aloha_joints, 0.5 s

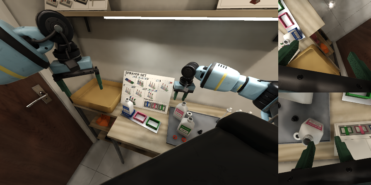R joints 85 73 -76 100 85 -89 57, 428 -449 205, 0 1 -100, 50 86 1, 44. L joints 109 17 -72 84 -84 111 -110, 467 61 405, 0 0 -100, 0 100 0, 110. Torso joints 504. Base. Camera 110 -32 639, 71 -28 -65, -37 -93 0
[1.896, 0.288, -1.253, 1.464, -1.472, 1.933, -1.925, 1.00, 1.475, 1.268, -1.320, 1.743, 1.490, -1.559, 0.990, 0.40, 0.504, 0.000, 0.000, 0.000]

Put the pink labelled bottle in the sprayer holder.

[1.896, 0.288, -1.253, 1.465, -1.472, 1.934, -1.924, 1.00, 1.446, 1.365, -1.309, 1.739, 1.499, -1.535, 0.908, 0.40, 0.504, 0.000, 0.000, 0.000]
